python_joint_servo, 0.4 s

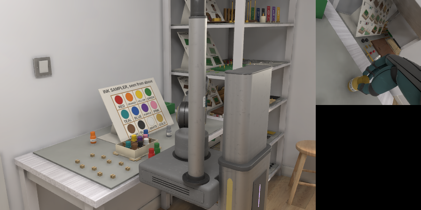R joints 65 67 10 38 -25 40 25, 364 -595 67, 0 0 -100, 26 -97 0, 18, tips 13 23 105, 18 54 106, 4 54 106. Torso joints 513. Base. Camera -536 922 559, 62 -75 -25, -77 -63 -2
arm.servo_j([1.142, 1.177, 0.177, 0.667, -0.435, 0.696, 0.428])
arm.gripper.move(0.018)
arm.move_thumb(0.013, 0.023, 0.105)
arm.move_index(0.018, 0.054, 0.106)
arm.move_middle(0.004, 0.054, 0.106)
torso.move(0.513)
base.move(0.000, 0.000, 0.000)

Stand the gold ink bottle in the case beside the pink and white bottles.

arm.servo_j([1.140, 1.110, 0.173, 0.717, -0.431, 0.717, 0.441])
arm.gripper.move(0.002)
arm.move_thumb(0.014, 0.036, 0.101)
arm.move_index(0.017, 0.046, 0.103)
arm.move_middle(0.004, 0.050, 0.104)
